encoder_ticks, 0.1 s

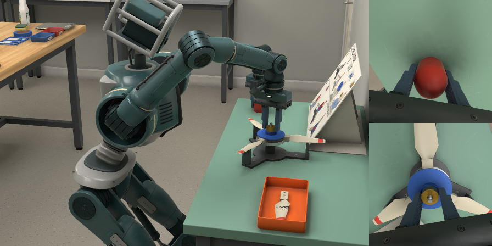R joints 138 1 -133 82 -32 70 161, 461 -4 99, 0 1 -100, -94 35 1, 32. L joints 130 79 -123 113 -82 92 93, 379 388 19, 1 0 -100, 87 -49 1, 49. Torso joints 257. Base. Camera 613 -1713 791, -23 90 -37, 97 24 -1
3617,2059,535,2980,1688,2844,3876,32,3522,2953,646,3337,1120,3099,3104,49,257,0,0,2048

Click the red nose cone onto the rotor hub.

3617,2059,536,2979,1688,2846,3874,42,3522,2952,646,3337,1119,3099,3104,39,257,0,0,2048
